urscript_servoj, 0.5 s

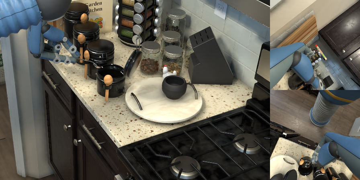R joints 106 10 74 99 88 76 98, 661 23 1107, 79 -12 -61, -60 11 -79, 0, tips 27 63 198, 30 85 200, 11 72 101, -19 69 90. L joints 117 46 14 126 -37 82 52, 702 307 1175, 74 -68 -2, -68 -73 -9, 154, tips 26 17 196, 37 -167 199, 7 -168 200, -22 -169 194. Torso joints 381. Camera 128 -1282 1891, 44 71 -55, 87 -50 5
servoj([1.8578, 0.1724, 1.2906, 1.7217, 1.5356, 1.3217, 1.7109]) # right
rq_move(255) # right
set_thumb([0.027, 0.063, 0.198]) # right
set_index([0.030, 0.085, 0.200]) # right
set_middle([0.011, 0.072, 0.101]) # right
set_ring([-0.019, 0.069, 0.090]) # right
servoj([2.0500, 0.7972, 0.2414, 2.2053, -0.6452, 1.4388, 0.9058]) # left
rq_move(0) # left
set_thumb([0.026, 0.017, 0.196]) # left
set_index([0.037, -0.167, 0.199]) # left
set_middle([0.007, -0.168, 0.200]) # left
set_ring([-0.022, -0.169, 0.194]) # left
set_torso([0.381])

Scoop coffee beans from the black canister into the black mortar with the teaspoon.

servoj([1.7468, 0.1242, 1.4119, 1.2888, 1.8350, 1.3973, 1.4704]) # right
set_thumb([0.032, 0.082, 0.191]) # right
set_index([0.033, 0.066, 0.193]) # right
servoj([2.0505, 0.7975, 0.2409, 2.2058, -0.6468, 1.4388, 0.9061]) # left
